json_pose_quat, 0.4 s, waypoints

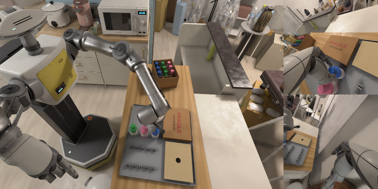R 474 -408 430, 0 0 -100, 98 -20 0, 71, tips 9 -10 133, 17 108 136, 6 47 81, -11 43 72. L 697 -55 112, -5 -16 -99, -33 -93 17, 15, tips 15 -29 134, 16 -74 135, 7 -47 80, -11 -44 71. Base. Camera 737 -447 900, -19 59 -78, 95 30 0
{"right": {"position": [0.474, -0.408, 0.430], "rotation": [0.000, -0.775, -0.632, -0.001], "gripper": 0.071, "thumb": [0.009, -0.010, 0.133], "index": [0.017, 0.108, 0.136], "middle": [0.006, 0.047, 0.081], "ring": [-0.011, 0.043, 0.072]}, "left": {"position": [0.697, -0.055, 0.112], "rotation": [0.083, 0.982, -0.169, -0.013], "gripper": 0.015, "thumb": [0.015, -0.029, 0.134], "index": [0.016, -0.074, 0.135], "middle": [0.007, -0.047, 0.080], "ring": [-0.011, -0.044, 0.071]}, "base": [0.000, 0.000, 0.000]}

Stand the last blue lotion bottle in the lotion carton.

{"right": {"gripper": 0.072, "index": [0.017, 0.112, 0.134]}, "left": {"position": [0.697, -0.055, 0.113], "gripper": 0.009, "thumb": [0.015, -0.034, 0.134], "index": [0.017, -0.068, 0.135], "middle": [0.006, -0.047, 0.080], "ring": [-0.011, -0.043, 0.071]}}
